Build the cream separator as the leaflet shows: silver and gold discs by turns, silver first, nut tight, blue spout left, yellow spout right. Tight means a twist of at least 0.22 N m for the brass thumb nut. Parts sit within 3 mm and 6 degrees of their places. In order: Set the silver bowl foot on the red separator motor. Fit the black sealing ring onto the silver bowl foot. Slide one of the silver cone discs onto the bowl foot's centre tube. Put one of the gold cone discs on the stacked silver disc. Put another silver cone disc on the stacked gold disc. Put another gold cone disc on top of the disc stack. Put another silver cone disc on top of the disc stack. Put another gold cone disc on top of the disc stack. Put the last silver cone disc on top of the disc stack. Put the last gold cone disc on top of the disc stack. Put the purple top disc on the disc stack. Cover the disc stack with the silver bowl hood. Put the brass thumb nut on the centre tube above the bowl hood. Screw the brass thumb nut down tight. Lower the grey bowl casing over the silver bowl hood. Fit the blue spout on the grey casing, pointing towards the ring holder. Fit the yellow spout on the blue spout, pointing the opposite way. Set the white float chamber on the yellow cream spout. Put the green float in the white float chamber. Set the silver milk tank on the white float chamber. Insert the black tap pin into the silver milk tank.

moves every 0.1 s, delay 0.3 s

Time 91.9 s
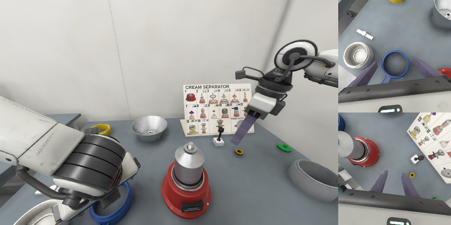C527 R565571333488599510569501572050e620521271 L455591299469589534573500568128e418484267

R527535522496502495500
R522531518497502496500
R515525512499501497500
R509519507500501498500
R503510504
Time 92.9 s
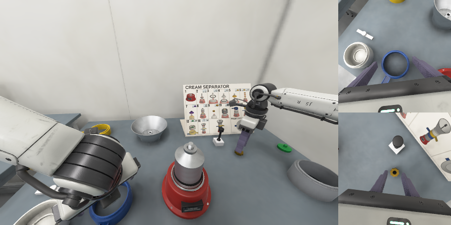C527 R584598349500600500574500568050e615528280 L455591299469589534573500568128e418484267

R500519501
R500515500
R500508500
hold
hold
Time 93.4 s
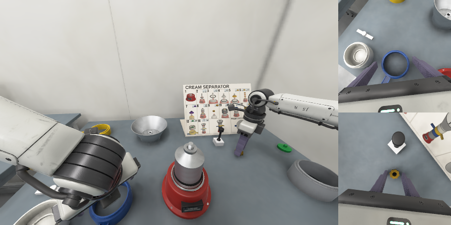C527 R584604349500600500574500568050e615530280 L455591299469589534573500568128e418484267

R500500500500500500479
hold
hold
hold
hold
hold
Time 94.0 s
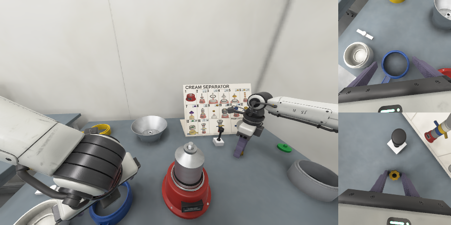C527 R584606349500600500574500568036e615531281 L455591299469589534573500568128e418484267

R499498499
R497489498500500500490
R494479497
R487470493e498485498
R479464488e497481498
R474461484
R471460483
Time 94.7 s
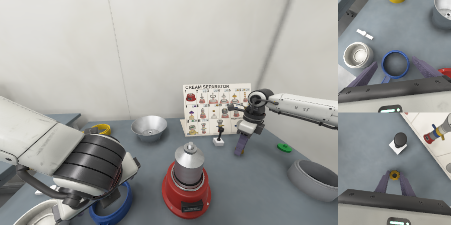C527 R582600348500600501574500568036e615528280 L455591299469589534573500568128e418484267

R470461483
R470461483
R470462482
R470462482
R469462482e484478502
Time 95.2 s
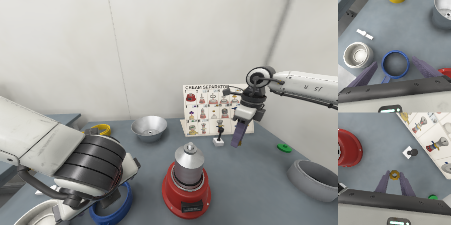C527 R567579339500600501574499568035e612518279 L455592299469589534573500568128e418484267

R469462482e482477502
R467465481e481479503
R464469480e480481503
R462476478e478482503
R459482476e477483503 L500500500
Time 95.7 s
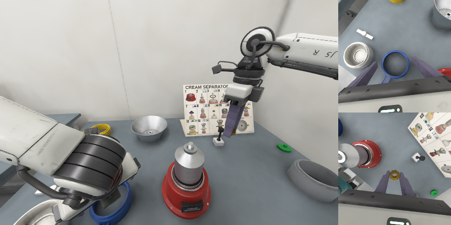C527 R550557329500600501574499568035e603507281 L455591299469589534573500568128e418484267

R457489475e476485504
R457496476e476488505
R462501478e478491505
R469503481e482494504
R478506487e488497503
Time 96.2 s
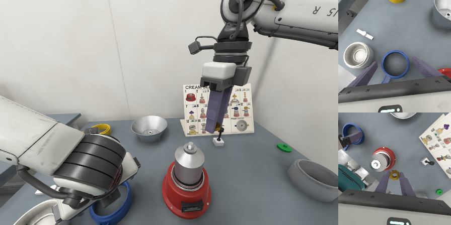C527 R528547317501600501574499568035e591498283 L455591299469589534573500568128e418484267

R487508493e493500503
R495505498e498501502
R499502499
R500500500
hold
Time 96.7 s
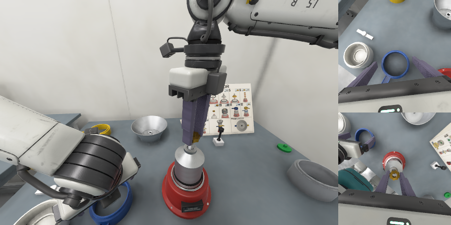C527 R515550309500600500574500568035e585496284 L455591299469589534573500568128e418484267

R500501500
R500505500
R500510501
R500511501499500500500
R500509500
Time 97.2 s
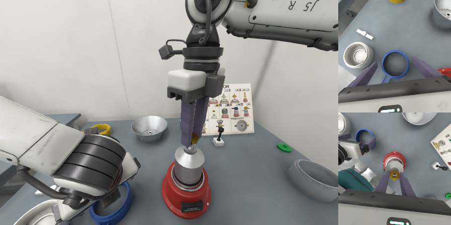C527 R515551309500600500574500568035e585497284 L455591299469589534573500568128e418484267

hold
R500501500
hold
hold
R500501501500522500504
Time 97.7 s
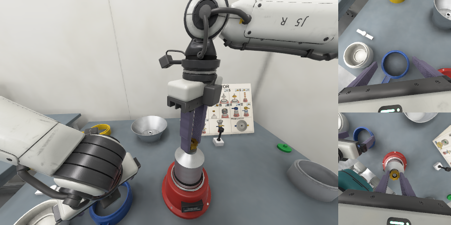C527 R515555309500600500574500568035e585498285 L455591299469589534573500568128e418484267

R500501501500544500500e499488490
R499501500500552500500
R499501500500553500500
R500501500500553500500
R500501501500553500500e496485487
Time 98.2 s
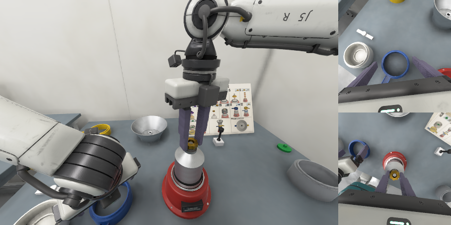C527 R515555309500600500598500522035e584494282 L455591299469589534573500568128e418484267

R500500501500553500500
R500500501500553500500
R500500500501553500500
R500500500501553500500
R500500501500553499500
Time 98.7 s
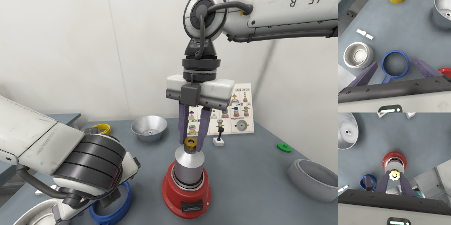C527 R515555309500600499577500437036e583488277 L455591299469589534573500568128e418484267

R500500501500550499510e488484485
R500500500500534500500
R500499500500516500500
R500499500500505500500
hold
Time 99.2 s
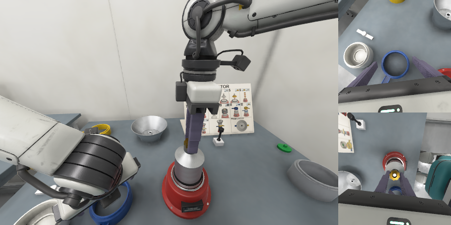C527 R515555309500600500493500400036e578481270 L455591299469589534573500568128e418485267

hold
hold
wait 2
R500500500500477500500
R500500500500454500500
R500500501500446500500
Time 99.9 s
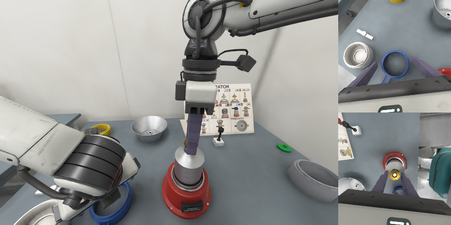C527 R515555309500600500485500401046e577479268 L455591299469589534573500568128e418484267

R500500500500446500500
R500500500500445500500e507514512
R500500500500445500500
R500500500500446500500
R500500500500446500500
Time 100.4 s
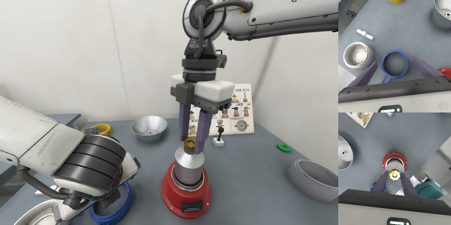C527 R515554309500600500573500431046e582487276 L455591299469589534573500568128e418484267

R500500500500445501500
R500500500500445501500e504512510
R500501500500445500500
R500500500500446500500
R500500500500446500500
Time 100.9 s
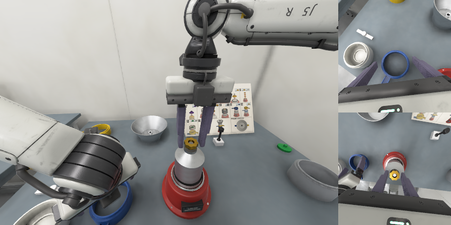C527 R515554309500600500598500517046e585494282 L455591299469589534573500568128e418484267

R500500500500445500500
R500500500500445500500e500512508
R500500500500446500500
R500500500500446500500
R500501500500445500500e499509506
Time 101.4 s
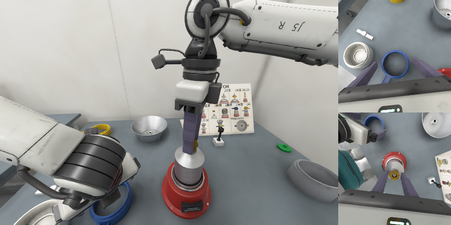C527 R515554309500600500525500597046e585503288 L455591299469589534573500568128e418484267

R500501500500445500500e500502501
R500500500500445500500e500500500
R500499500500445500500e500498499
R499500500500445500500e499500500
R500500500500446500500e499499499
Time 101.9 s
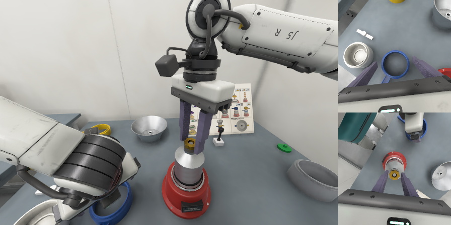C527 R515555309500600500429500571046e585506291 L455591299469589534573500568128e418484267

R500500500500446500500e500500500
R500499500500445500500e500499500
R500500500500445500500
R500500500500445500500e499509505
R500501500500449500485
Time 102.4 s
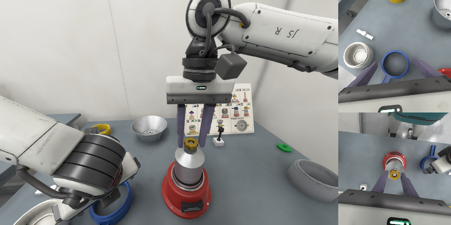C527 R515554309500600500403500475046e585506290 L455591299469589534573500568128e418484267

R500500500500466500500
R500500500500484500500
R500500500500494500500
hold
hold
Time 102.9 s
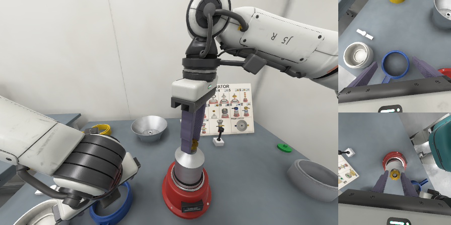C527 R515554309500600499445499417039e585510293 L455591299469589534573500568128e418484267

hold
R500500500500501500494
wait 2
R500500500500521500500
R500500500500543500500e502488493
R500500500500551500500
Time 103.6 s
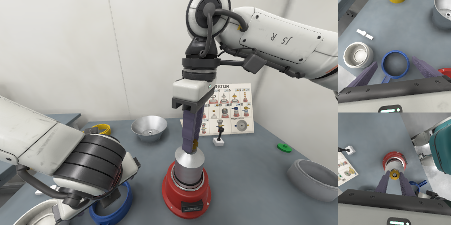C527 R515554309500600500446500416035e584510293 L455591299469589534573500568128e418484267

R500500500500552500500
R500500500500552500500e501487492
R500500500500551500500
R500500500500551500500
R500500500500552500500e499487491
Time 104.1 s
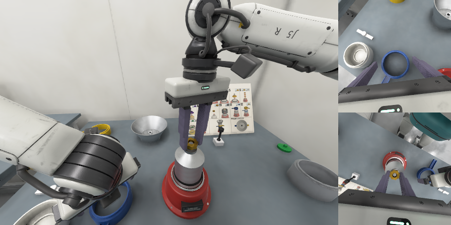C527 R515554309500600500402500481035e585504289 L455591299469589534573500568128e418484267

R499500500500552500500
R499500500500551500500
R499500500500551500500e498486490
R500500500500552500500
R500500500500552500500
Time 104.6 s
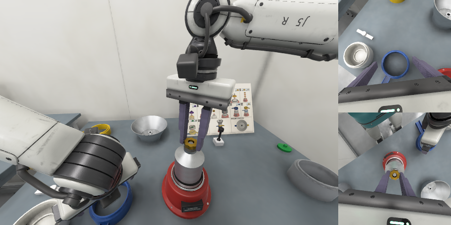C527 R515554309500600500429500571035e585497285 L455591299469589534573500568128e418484267

R500500500500551500500e497486489
R499500500500551500500
R499500500500552500500
R500500500500552500500e494485486
R500500500500551500500
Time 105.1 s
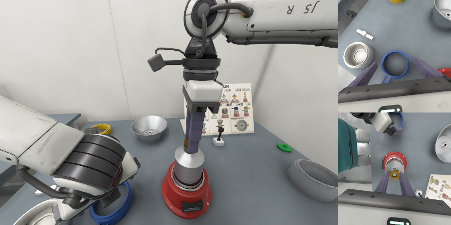C527 R515555309500600500519500598035e583490279 L455591299469589534573500568128e418484267

R500500500500551500500
R499500501500552500500e491486485
R499500501500552500500
R500500501501551500500e495493492
R500500500501551500500e501499499
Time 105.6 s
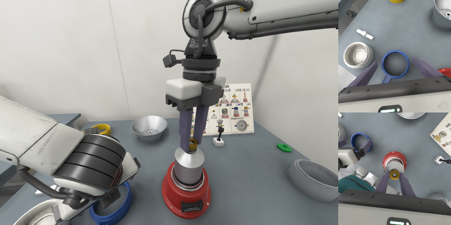C527 R515554309500600499592500539035e579482271 L455591299469589534573500568128e418484267

R500500500500551500500e501501502
R500500501500552500500e499500500
R500499501500552500500e499499500
R500499500500552500500e500500501
R500499500500551500500
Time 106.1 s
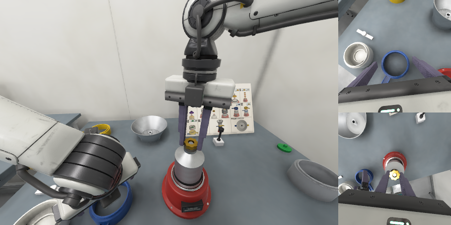C527 R515555309500600500584500446035e578480269 L455591299469589534573500568128e418484267

R500499500500551500500
R500499500500548499500
R500499500500530499500
R500499500500511500500
hold
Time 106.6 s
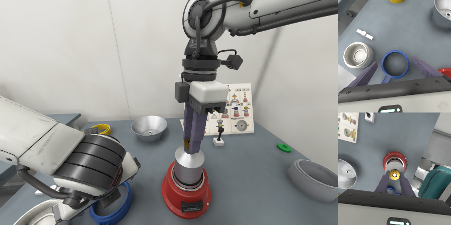C527 R515555309500600500503500400035e575477265 L455591299469589534573500568128e418484267

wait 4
R500498500
hold
hold
R500498500500500500511
hold
hold
hold
